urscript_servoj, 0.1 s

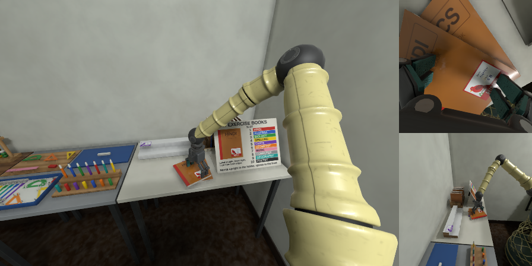R joints 139 34 15 110 -56 -44 109, 691 -338 22, 0 0 -100, -97 -25 0, 112. Torso joints 491. Base. Head -29 28. Camera 129 -44 608, 77 -43 -47, -48 -88 0
servoj([2.4215, 0.6007, 0.2531, 1.9258, -0.9698, -0.7755, 1.9106])
rq_move(0)
set_torso([0.491])
set_base([0.000, 0.000, 0.0000])
set_head([-0.5052, 0.4899])

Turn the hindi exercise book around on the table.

servoj([2.3956, 0.6424, 0.3044, 1.9245, -1.0330, -0.8136, 1.6564])
set_torso([0.489])
